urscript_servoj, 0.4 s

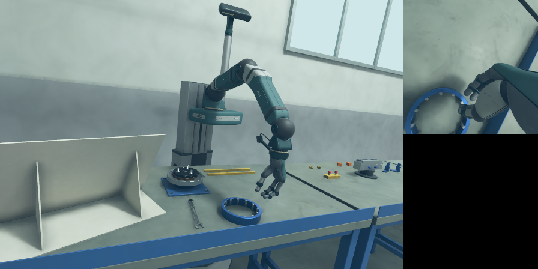R joints 19 66 67 47 -86, 610 -227 86, -24 -55 -80, 32 73 -60, 20, tips 15 29 125, 21 64 125, 4 64 126. Torso joints 828. Base. Camera 1010 -874 404, -75 63 -18, 63 77 10
servoj([0.3364, 1.1552, 1.1617, 0.8235, -1.4981])
rq_move(202)
set_thumb([0.015, 0.029, 0.125])
set_index([0.021, 0.064, 0.125])
set_middle([0.004, 0.064, 0.126])
set_torso([0.828])
set_base([0.000, 0.000, 0.0000])

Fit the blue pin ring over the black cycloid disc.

servoj([0.3375, 1.1918, 1.1461, 0.8057, -1.4971])
rq_move(200)
set_middle([0.004, 0.065, 0.126])
set_base([0.000, 0.000, -0.0004])
